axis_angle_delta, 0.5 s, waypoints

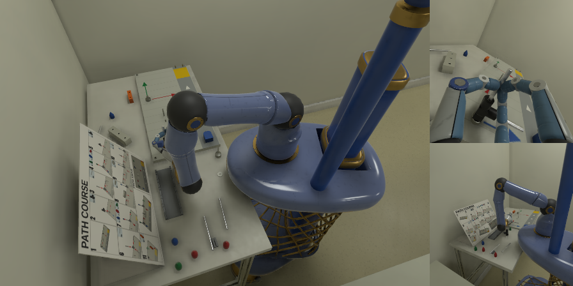R 469 -67 117, 49 -87 2, -87 -49 0, 2, tips 0 -12 132, 4 5 133, -6 5 132. Base. Camera 238 611 868, 4 -64 -77, -100 -5 -1

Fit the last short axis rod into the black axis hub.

position: 0.0 0.0 -0.2; gripper: 1.2; thumb: 0.0 1.7 -1.3; index: -2.1 -1.4 -2.5; middle: 2.1 -1.4 -2.4
base: 0.0 0.0 0.0
